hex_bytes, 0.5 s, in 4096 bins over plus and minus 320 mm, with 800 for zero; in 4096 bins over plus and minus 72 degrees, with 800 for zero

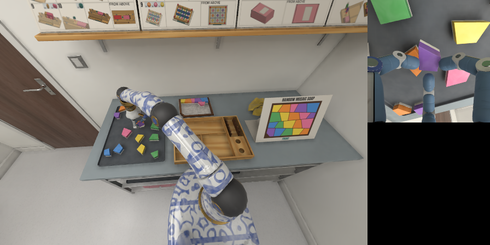R -307 664 503, -1 100 1, -80 0 -59, 25, tips 0 -24 133, 19 14 133, -12 7 128. Base. Camera 744, 0 79 61, 100 0 0

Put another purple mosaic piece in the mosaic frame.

8804D77A58117C6B99EE1800800800800800800800800800800800800
